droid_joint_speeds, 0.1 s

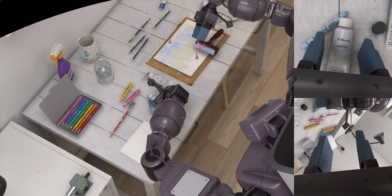R joints 61 86 -25 84 -41 83 -29, 683 -396 255, 1 82 -58, -67 44 60, 40. L joints 99 14 -76 70 -150 70 80, 764 -171 33, 67 -9 -74, -13 -99 1, 56. Torso joints 130. Camera 46 740 1683, 38 -44 -81, -84 -53 -10

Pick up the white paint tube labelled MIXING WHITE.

[0.00, -0.01, 0.00, -0.01, 0.00, 0.00, -0.01, 0.58, -0.02, -0.04, 0.00, -0.05, -0.03, -0.02, 0.00, 0.45, 0.001]
